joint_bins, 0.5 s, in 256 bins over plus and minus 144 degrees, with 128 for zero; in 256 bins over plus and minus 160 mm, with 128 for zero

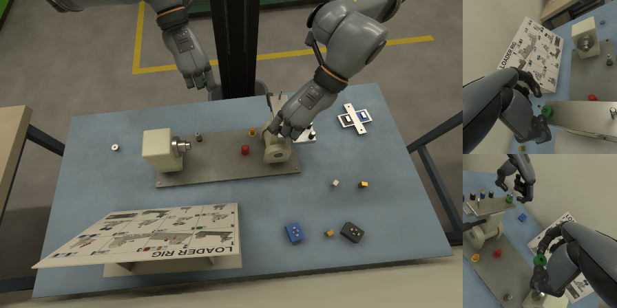R joints 41 68 -26 121 -116 78 -146, 495 -132 313, 0 -1 -100, 95 32 0, 8, tips 18 29 107, 25 61 108, 6 45 63, -14 43 56. L joints 49 43 -39 102 68 -70 -1, 616 66 263, 0 0 -100, -57 82 0, 19, tips 17 -22 108, 26 -70 109, 6 -44 75, -13 -40 67. Torso joints 685. Base. Camera 881 -76 752, -40 -1 -92, 10 99 -5

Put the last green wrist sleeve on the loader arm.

137 116 121 124 124 131 128 0 128 128 129 128 128 128 128 128 128 128 128 128 128 132 132 129 133 125 124 49 128 128 128 128 128 128 128 128 128 128 128 128 127 128 128 128
